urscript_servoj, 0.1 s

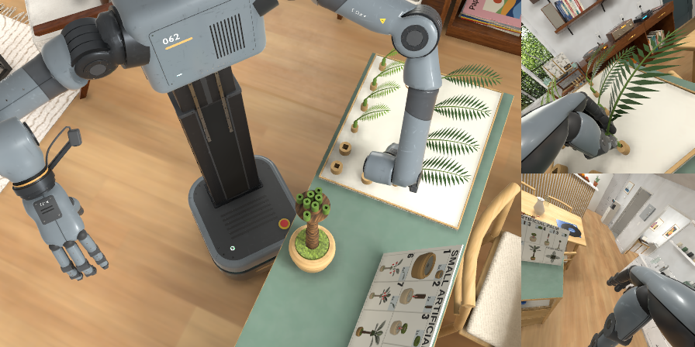R joints -7 73 41 120 -101 92 -163, 423 -361 556, 0 0 -100, 100 0 0, 96, tips 17 -13 122, 29 106 123, 6 107 125, -18 107 121. L joints 69 53 -122 77 -99 68 -7, 402 386 88, 6 8 -100, 57 -82 -3, 2, tips 17 -37 124, 24 -55 125, 6 -56 124, -13 -40 61. Torso joints 936. Base. Camera 867 -143 1417, -43 12 -89, 42 90 -8
servoj([-0.1277, 1.2750, 0.7243, 2.0948, -1.7625, 1.6133, -2.8522]) # right
rq_move(0) # right
set_thumb([0.017, -0.013, 0.122]) # right
set_index([0.029, 0.106, 0.123]) # right
set_middle([0.006, 0.107, 0.125]) # right
set_ring([-0.018, 0.107, 0.121]) # right
servoj([1.1972, 0.9235, -2.1358, 1.3361, -1.7230, 1.1916, -0.1224]) # left
rq_move(250) # left
set_thumb([0.017, -0.037, 0.124]) # left
set_index([0.024, -0.055, 0.125]) # left
set_middle([0.006, -0.056, 0.124]) # left
set_ring([-0.013, -0.040, 0.061]) # left
set_torso([0.936])
set_base([0.000, 0.000, 0.0000])

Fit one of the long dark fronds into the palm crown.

servoj([1.2171, 0.9442, -2.1368, 1.3671, -1.7226, 1.2046, -0.1208]) # left
rq_move(255) # left
set_thumb([0.019, -0.052, 0.119]) # left
set_index([0.023, -0.048, 0.122]) # left
set_middle([0.006, -0.050, 0.121]) # left
set_ring([-0.013, -0.041, 0.058]) # left
set_base([0.000, 0.000, -0.0004])
